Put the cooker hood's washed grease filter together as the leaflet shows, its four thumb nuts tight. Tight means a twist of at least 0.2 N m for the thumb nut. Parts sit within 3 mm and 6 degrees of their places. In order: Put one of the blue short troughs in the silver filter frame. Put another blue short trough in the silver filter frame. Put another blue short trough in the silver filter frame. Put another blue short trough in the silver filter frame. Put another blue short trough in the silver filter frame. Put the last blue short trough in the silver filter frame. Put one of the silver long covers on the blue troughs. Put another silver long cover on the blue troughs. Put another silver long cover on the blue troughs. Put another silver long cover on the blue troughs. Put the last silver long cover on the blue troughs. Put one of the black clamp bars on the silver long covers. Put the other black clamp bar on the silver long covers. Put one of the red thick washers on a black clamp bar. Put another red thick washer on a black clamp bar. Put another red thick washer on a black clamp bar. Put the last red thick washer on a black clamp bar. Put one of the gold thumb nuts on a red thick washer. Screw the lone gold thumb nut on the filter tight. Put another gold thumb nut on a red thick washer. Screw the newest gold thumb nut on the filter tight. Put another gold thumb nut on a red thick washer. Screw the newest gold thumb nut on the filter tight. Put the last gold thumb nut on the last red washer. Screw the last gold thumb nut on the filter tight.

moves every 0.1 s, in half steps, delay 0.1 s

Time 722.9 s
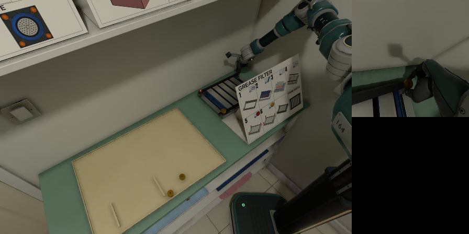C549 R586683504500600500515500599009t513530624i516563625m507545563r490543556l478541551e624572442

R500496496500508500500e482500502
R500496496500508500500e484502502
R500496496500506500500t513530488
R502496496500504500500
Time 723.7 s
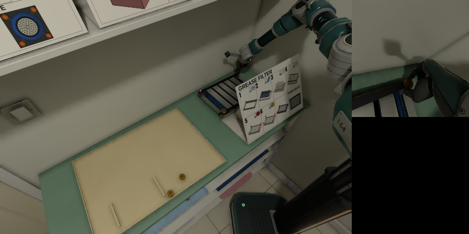C549 R586683504500600500521500598009t513529624i516563625m507545563r490543556l478541551e621571442

Rt514530487
hold
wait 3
R500498496500504500500
R502498496500508500500
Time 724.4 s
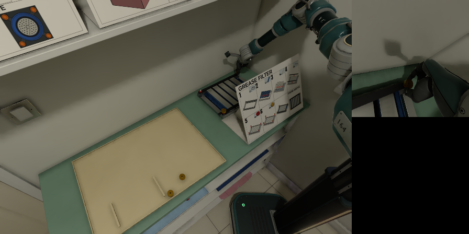C549 R586683504500600500520500598010t514529624i516563625m507545563r490543556l478541551e621571442

R500498496500510500500
R500498496500510500500
R500498496500508500500t515530487
R502498496500508500500e482498502
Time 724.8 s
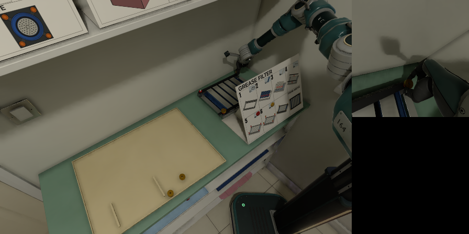C549 R586683504500600500525500597010t514529624i517563625m507545563r490543556l478541551e621571442

R502496496500508500500e482498502
hold
R500498496500498500500
hold
